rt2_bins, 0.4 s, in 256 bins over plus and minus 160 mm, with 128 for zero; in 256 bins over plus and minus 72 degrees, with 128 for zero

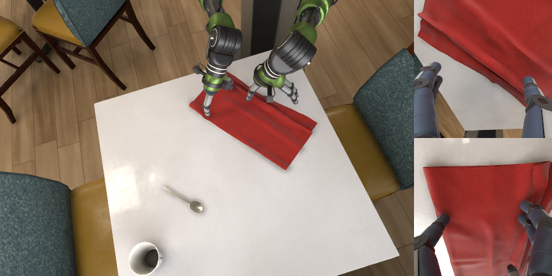R 466 50 16, -2 0 -100, -100 9 2, 113, tips 0 -64 145, 12 66 147, -12 65 147. L 407 219 60, -6 15 -99, 34 -93 -16, 126, tips 0 75 146, 12 -74 147, -12 -74 147. Camera 886 342 879, -29 -27 -92, -48 87 -10

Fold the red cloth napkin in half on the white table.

0 128 128 135 128 128 128 25 128 128 128 128 128 128 128 128 128 128 128 128 128 128 128 0 128 128 128 128 128 128 128 128 128
